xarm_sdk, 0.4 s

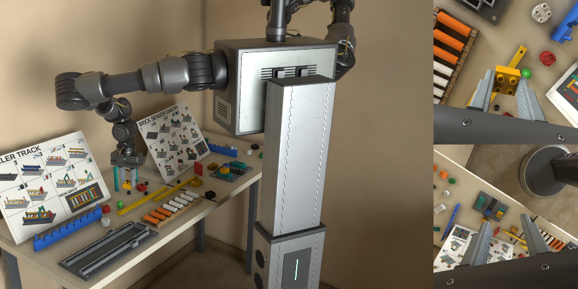R 370 -200 511, 0 0 -100, -98 22 0, 41. L 321 437 135, 0 1 -100, 65 76 1, 30. Base. Camera -1147 714 855, 86 -37 -36, -39 -92 2
right.set_servo_cartesian([369.5, -200.1, 511.0, -180.0, 0.1, -102.5])
right.set_gripper_position(318)
left.set_servo_cartesian([320.8, 436.6, 134.8, 179.6, 0.0, 139.6])
left.set_gripper_position(235)
base.move(0.0, 0.0, 0.0)

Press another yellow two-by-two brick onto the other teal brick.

right.set_servo_cartesian([370.4, -200.4, 510.7, -180.0, 0.1, -102.5])
left.set_servo_cartesian([317.9, 330.1, 133.5, 179.8, -0.2, 113.5])
left.set_gripper_position(2)
